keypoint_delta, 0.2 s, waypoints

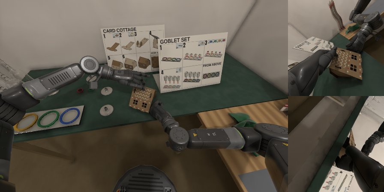R 92 452 329, 34 21 92, -94 4 34, 0, tips 33 78 95, 28 143 98, 5 40 64, -10 38 59, -22 37 55. L -59 382 365, 34 94 4, -93 34 -11, 0, tips 53 -100 82, 32 -102 125, 4 -103 125, -18 -144 98, -40 -122 87. Base. Head 3 40. Camera 473, -1 77 64, 100 1 0

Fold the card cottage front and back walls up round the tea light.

R500501502492500504491500503t500500499i500502499m500500500r500500500l500500500 L502504500496501498496502498t500499500i498500500m503507501r500500500l500499498 B500500500
